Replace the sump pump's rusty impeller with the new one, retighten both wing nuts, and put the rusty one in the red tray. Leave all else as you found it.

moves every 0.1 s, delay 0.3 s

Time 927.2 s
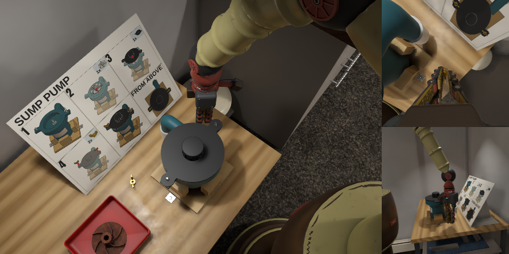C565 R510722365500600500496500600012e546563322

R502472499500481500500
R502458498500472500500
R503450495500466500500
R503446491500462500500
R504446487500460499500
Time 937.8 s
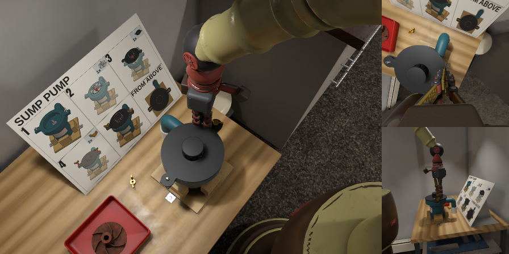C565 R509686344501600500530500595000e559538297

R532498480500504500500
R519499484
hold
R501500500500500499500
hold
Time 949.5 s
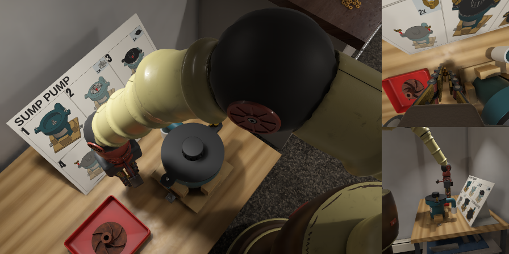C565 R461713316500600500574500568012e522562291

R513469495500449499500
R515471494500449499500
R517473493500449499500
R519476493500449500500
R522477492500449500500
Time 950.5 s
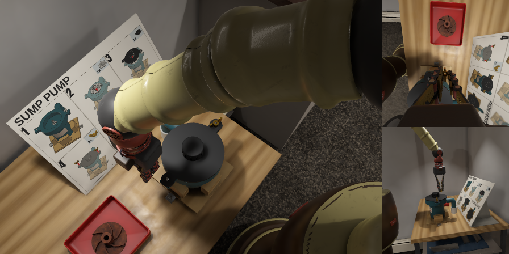C565 R476685310500600501413499550012e543541283

R517495494499469499500
R510501497499481500500
R505504499500491500500
R502504500500497500500
hold
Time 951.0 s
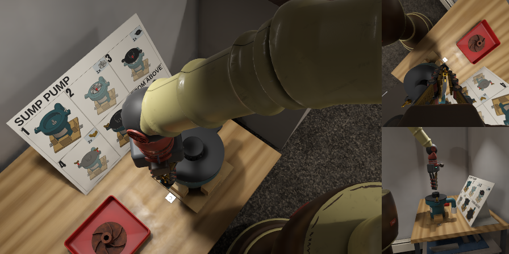C565 R487681307500600500402500479012e553535279

R502500500
hold
hold
hold
R501499500
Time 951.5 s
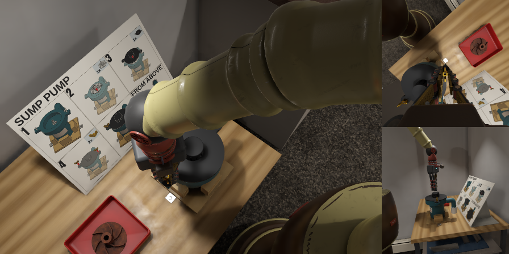C565 R487683307500600500403500475012e552535279

R501500500
R501501500
R502502500
R502501500
R502500500
R501500500
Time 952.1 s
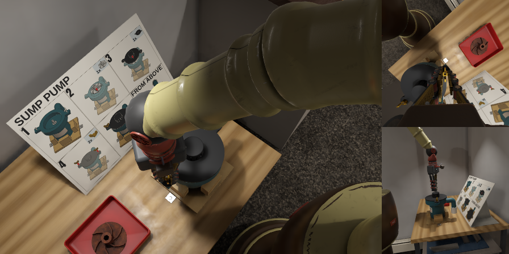C565 R487683307500600500403500475012e552536279

hold
R501500499
R502500499
R502503499
R501505499
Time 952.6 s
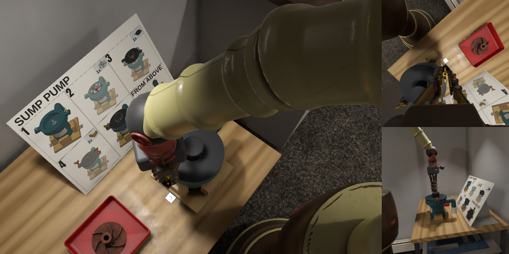C565 R487684307500600500403500475012e551536280

hold
R501500499
hold
hold
R501499499500519500500
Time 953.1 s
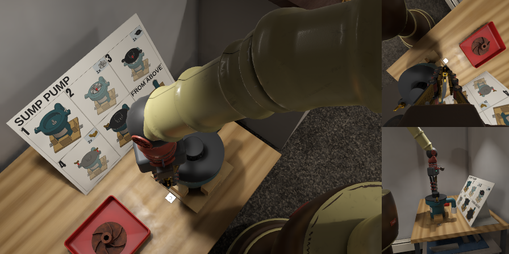C565 R487686307500600500403500475012e550537280

R501499499500539500500
R501499499500547500500
R502499499500548501500
R502498499500548501500
R502498498500545500518
R501498498500529500500
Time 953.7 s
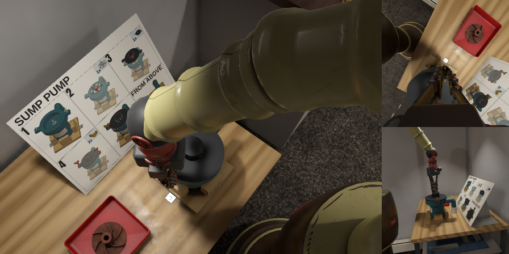C565 R487687307500600500402500518012e550537280

hold
R501498498499502500500
hold
R501498499
hold
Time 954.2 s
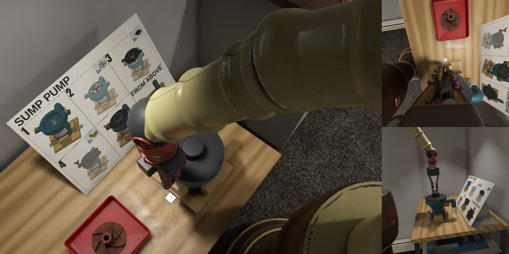C565 R487687307500600501429500571013e550537280

hold
R501497500
R501492501
R502488501500500501488
R506486499
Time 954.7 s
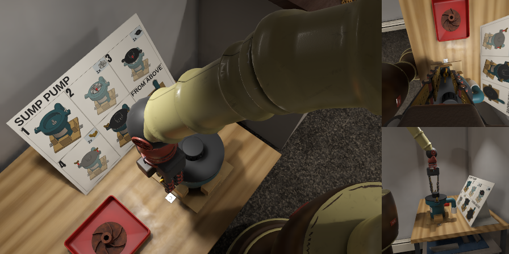C565 R487687306501600500430500571030e550537280

R511489495500500500478
R515493493
R517498492500500500470
R511500495
hold
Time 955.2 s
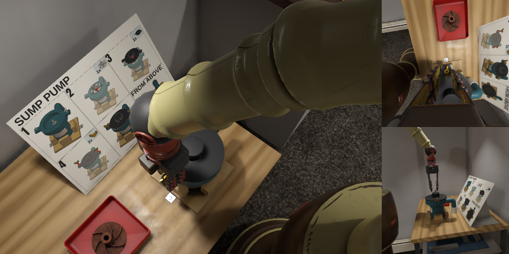C565 R489682306500600500430500571030e554534278

hold
hold
R502498500
hold
hold
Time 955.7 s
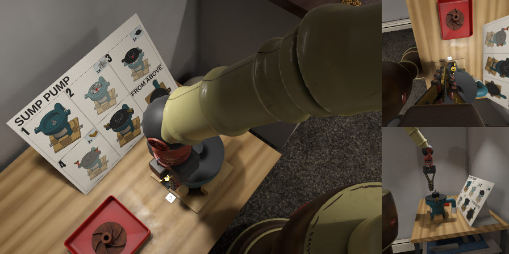C565 R493682304500600500430500571000e557533277

hold
hold
R498505497
R493510493
R482509489500502500500
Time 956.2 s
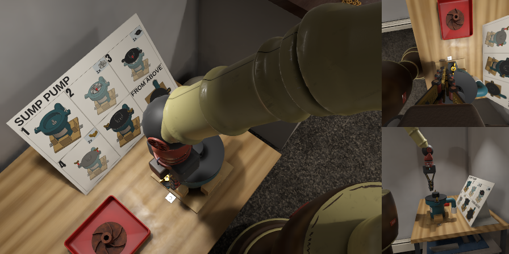C565 R493682304500600500430500571000e557533277

R473503489500504500500
R471500500500505500500
R477499514500505500500
R492498526500505501500
R508498531500505501500
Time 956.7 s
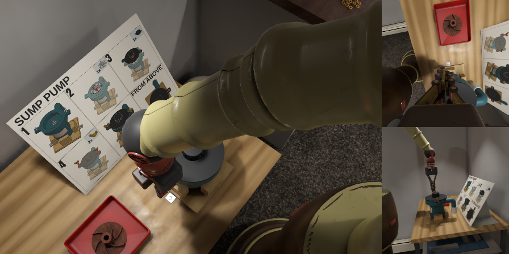C565 R484686300501600500432500574000e550536277

R526498529500505501500
R538499522500504501500
R537498504501504500500
R527498486501505500500
R511499472501504499500
